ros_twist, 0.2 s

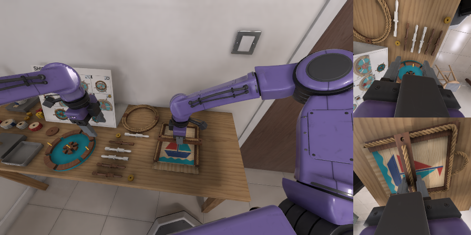R 448 -106 70, 0 0 -100, 94 -34 0, 25. L 504 213 183, 0 0 -100, -94 33 0, 59. Base. Camera 127 -17 594, 64 -15 -75, -22 -98 0

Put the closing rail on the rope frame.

right_twist: {linear: {x: -0.141, y: 0.064, z: 0.003}, angular: {x: 0.00, y: 0.00, z: 0.00}}
right_gripper: {position: 0.000}
left_twist: {linear: {x: 0.000, y: 0.000, z: 0.000}, angular: {x: 0.00, y: 0.00, z: 0.00}}
left_gripper: {position: 0.059}
cmd_vel: {linear: {x: 0.000, y: 0.000}, angular: {z: 0.00}}
